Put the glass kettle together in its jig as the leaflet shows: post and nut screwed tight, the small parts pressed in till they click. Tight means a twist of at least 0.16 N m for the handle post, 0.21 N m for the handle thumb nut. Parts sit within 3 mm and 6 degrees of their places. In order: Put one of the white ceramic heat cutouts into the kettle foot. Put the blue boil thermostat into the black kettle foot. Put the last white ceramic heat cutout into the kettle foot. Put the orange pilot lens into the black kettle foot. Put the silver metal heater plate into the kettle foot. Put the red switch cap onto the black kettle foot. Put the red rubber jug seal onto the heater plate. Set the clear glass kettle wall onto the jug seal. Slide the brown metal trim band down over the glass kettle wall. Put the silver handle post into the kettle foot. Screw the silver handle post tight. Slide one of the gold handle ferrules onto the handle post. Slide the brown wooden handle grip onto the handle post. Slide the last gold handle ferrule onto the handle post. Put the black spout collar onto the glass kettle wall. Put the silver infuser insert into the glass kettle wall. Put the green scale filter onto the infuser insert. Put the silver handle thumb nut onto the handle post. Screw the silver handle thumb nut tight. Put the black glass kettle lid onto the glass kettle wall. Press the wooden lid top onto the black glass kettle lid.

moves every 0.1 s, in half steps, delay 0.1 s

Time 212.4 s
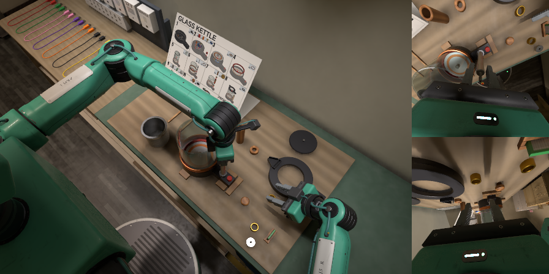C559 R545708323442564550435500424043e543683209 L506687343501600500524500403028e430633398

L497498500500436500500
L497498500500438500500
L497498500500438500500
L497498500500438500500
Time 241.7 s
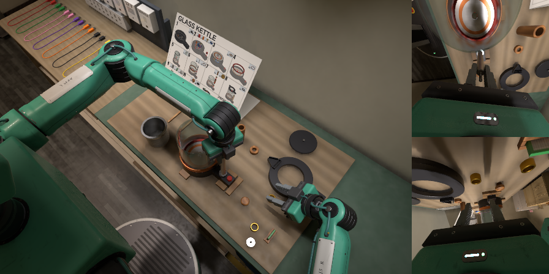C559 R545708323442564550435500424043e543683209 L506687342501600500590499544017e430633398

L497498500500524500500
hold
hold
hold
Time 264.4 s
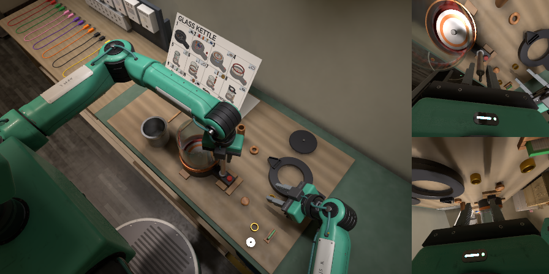C559 R545708323442564550435500424043e543682209 L506687343501600500599499485028e430633398

L497498500500468500500
hold
hold
L496498499500500500500
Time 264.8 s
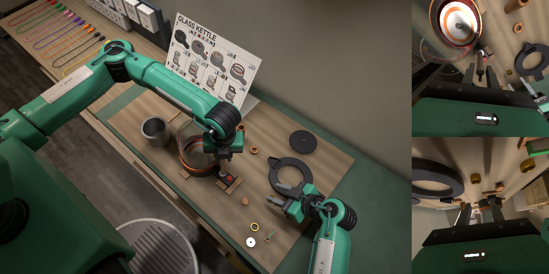C559 R545708323442564550435500424043e543682209 L506687343500600500600500499028e430633397

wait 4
L499498499500500500472
hold
hold
L497498500
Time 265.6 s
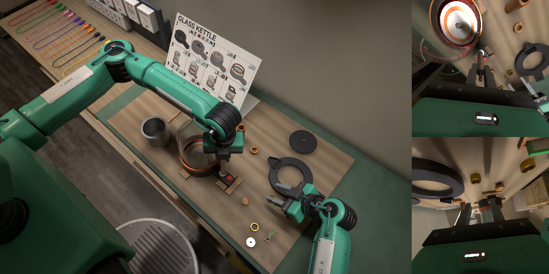C559 R545708323442564550435500424043e543683209 L506687342500600500600500499017e431633397

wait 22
L497498500501504499500
L497498500501514499500
L497498500500520500500
L497498500500520500500
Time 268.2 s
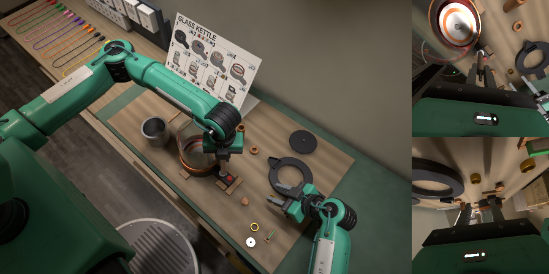C559 R545708323442564550435500424043e543683209 L506687343500600500600500492017e430633397

L497498500500496500500
hold
hold
hold
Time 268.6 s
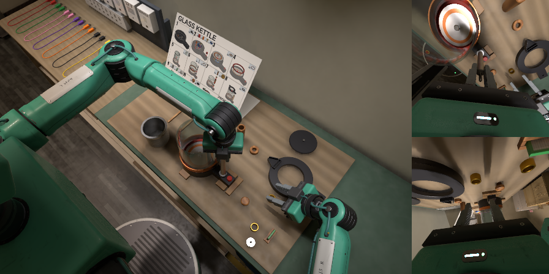C559 R545708323442564550435500424043e543683209 L506687343500600500600500493017e431633397

hold
L497498500500500500514
L497498500500500500511
hold
hold
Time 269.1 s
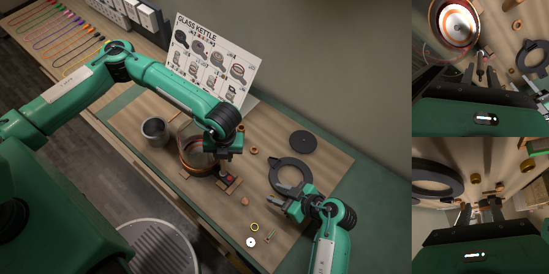C559 R545708323442564550435500424043e543683209 L506687343500600500600500493031e431633397

hold
hold
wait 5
R497500500 L497494500
R497502500500500500503 L499490499
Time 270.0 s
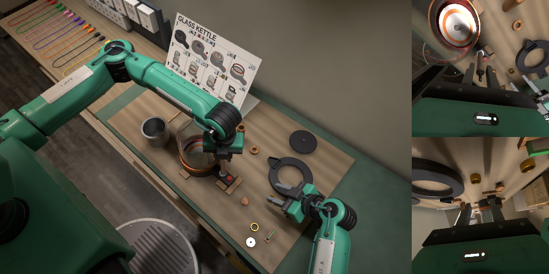C559 R545708323442564550435500424043e543683209 L506687343500600500600500493028e431633397

R497506500 L499482499
R500508500500500500493 L497474500500500500504
R500512500 L496468502
R497514500500500500495 L496466502
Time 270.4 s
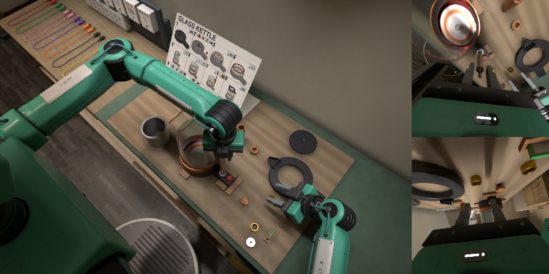C559 R546710323441564550435500424039e543683209 L506683343500600500600500493032e431630397

R497514500 L497464500501500499497
R497512500 L497462500
R497514500 L499464504
R499514499 L500468511500500500505
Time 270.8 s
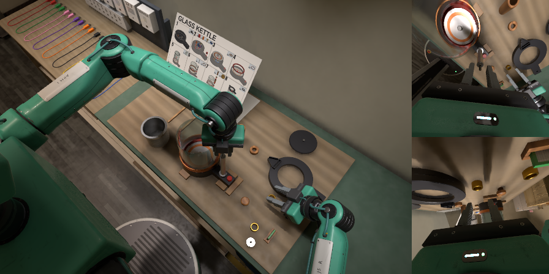C559 R546713323441564550435500424038e542685209 L506676343500600501600500493029e430626397

R499512499 L508476527
R497512500500500500503 L515484542499500499509
R499512501 L523496560
R499510501500500497496 L528506573500500500504
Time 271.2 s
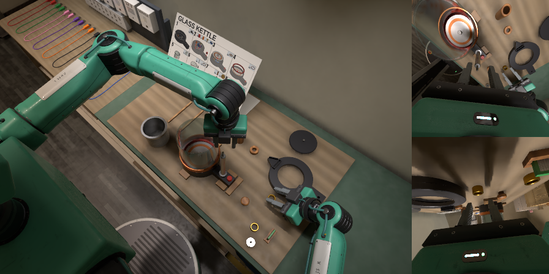C559 R546716323441564550435500424041e541686210 L509672350501600500600499493039e429625398

R497510500 L529516574
R496510499500500500500 L529524569500500500500
R499510499 L526536560
R499510499 L524546556
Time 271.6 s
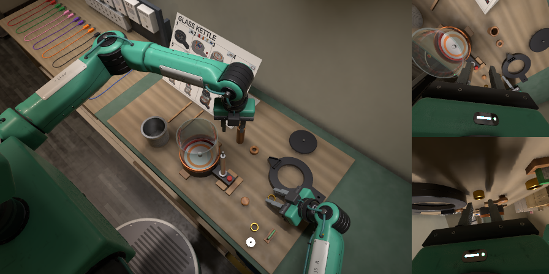C559 R546719323441564550435500424036e541686210 L516676365500600500600500493043e429628399

R497508500 L523550552
R497506500 L521552550
R499504499 L520550543
R499502499 L514546535
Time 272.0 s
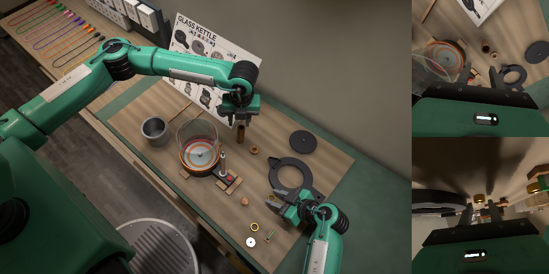C559 R546721323441564550435500424036e540687210 L521687376500600500600500493043e430634398

L509540522
L503534511
L500532503
L499530501
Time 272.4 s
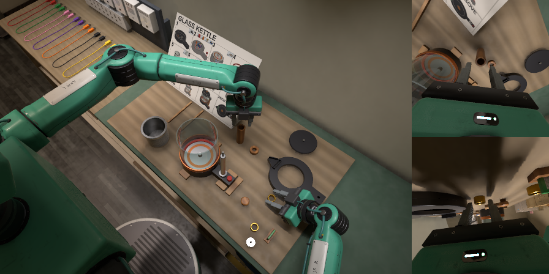C559 R546722323441564550435500424036e540687210 L523696380500600500600500493043e431638397

L496528502
R497498500 L496526502
L499524501
L500520500
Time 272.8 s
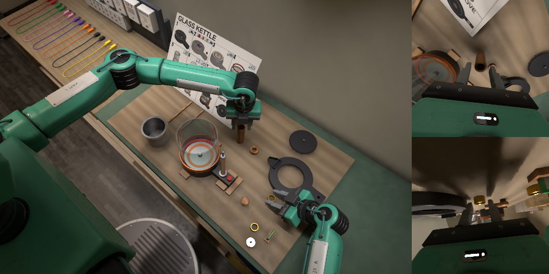C559 R546722323441564550435500424036e540687210 L523703381500600500600500493043e431642396

L499514499
L496508499
hold
hold
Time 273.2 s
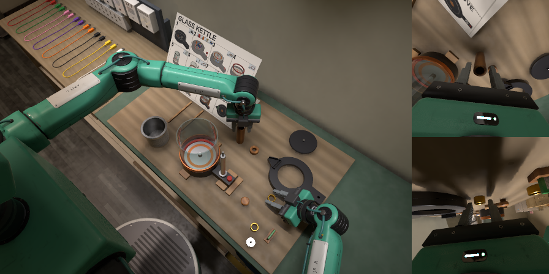C559 R546722323441564550435500424036e540687210 L523706381500600500600500493043e431643396

hold
R497498500
R497500500
L497500500
R496500502
R496502502
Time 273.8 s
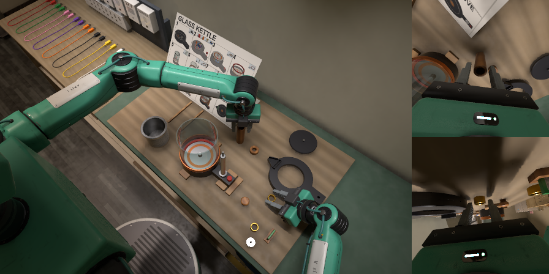C559 R546722323441564550435500424036e540687210 L523706381500600500600500493043e431643396

hold
R497502500
R496502499
R496502499 L497500500
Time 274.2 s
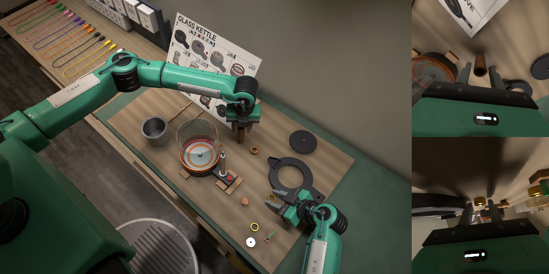C559 R546723323441564550435500424036e540688210 L523706381500600500600500493043e431643396

hold
hold
hold
R497498500500500500464 L496496499500500500460
L496496499500500500460
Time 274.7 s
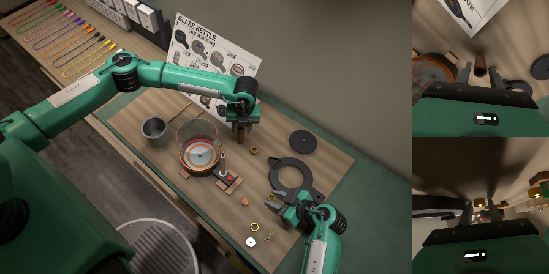C559 R545723323441564550435500424036e540688210 L523706381500600500600500493043e431643396

L497498500500500500463
hold
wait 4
R499494499
R499488499
